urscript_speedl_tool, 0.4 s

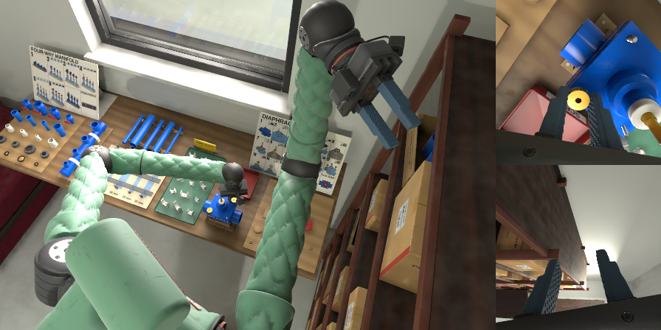R 215 391 314, 41 13 -90, 19 -98 -5, 40. L -49 1364 709, 0 100 0, -99 0 -12, 23. Base. Camera 1482, 1 84 55, 100 -1 0

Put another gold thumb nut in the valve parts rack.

speedl(in_tool([0.000, 0.000, 0.000, 0.00, 0.00, 0.00]), a=5) # right
rq_move(161) # right
speedl(in_tool([0.000, 0.000, -0.007, 0.01, -0.01, -1.92]), a=5) # left
rq_move(221) # left
set_base([0.000, 0.000, 0.000])
